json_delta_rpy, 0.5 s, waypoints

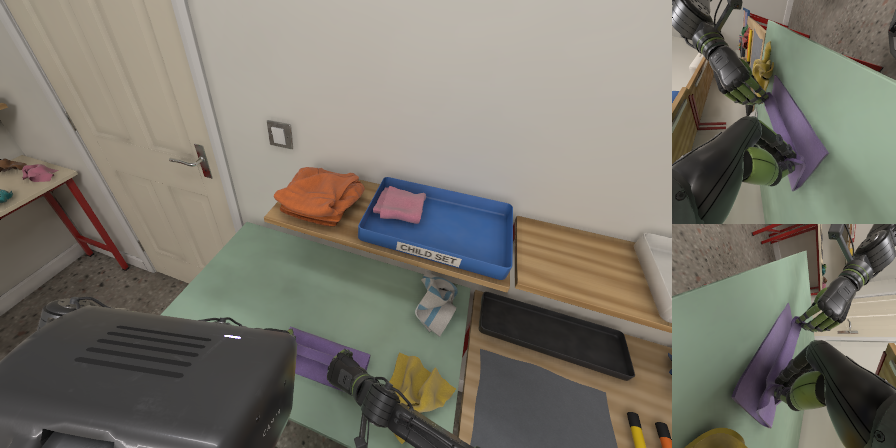R 407 -21 44, 64 2 -76, -3 100 0, 0, tips 14 38 125, 19 52 126, 3 52 126, -13 47 121, -28 49 109. L 405 169 42, 62 2 -79, -2 100 1, 0, tips 16 -40 125, 25 -52 126, 4 -50 125, -13 -47 122, -28 -49 109. Base. Camera 28 -136 923, 69 28 -67, 37 -93 0

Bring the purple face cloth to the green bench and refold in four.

{"right": {"position": {"x": -0.9, "y": -0.6, "z": -1.3}, "thumb": {"thumb_x": 2.0, "thumb_y": 5.0, "thumb_z": -3.0}, "index": {"index_x": 2.0, "index_y": 2.0, "index_z": -1.0}, "middle": {"middle_x": 1.0, "middle_y": 6.0, "middle_z": -1.0}, "ring": {"ring_x": 0.0, "ring_y": 8.0, "ring_z": 0.0}, "little": {"little_x": -2.0, "little_y": 11.0, "little_z": 1.0}}, "left": {"position": {"x": -1.2, "y": -0.4, "z": -1.1}, "thumb": {"thumb_x": 0.0, "thumb_y": -4.0, "thumb_z": -3.0}, "index": {"index_x": -4.0, "index_y": 0.0, "index_z": -1.0}, "middle": {"middle_x": 0.0, "middle_y": -7.0, "middle_z": -1.0}, "ring": {"ring_x": 0.0, "ring_y": -10.0, "ring_z": 0.0}, "little": {"little_x": -1.0, "little_y": -11.0, "little_z": 1.0}}, "base": {"forward": 0.0, "left": -0.1, "turn_left": 0.0}}
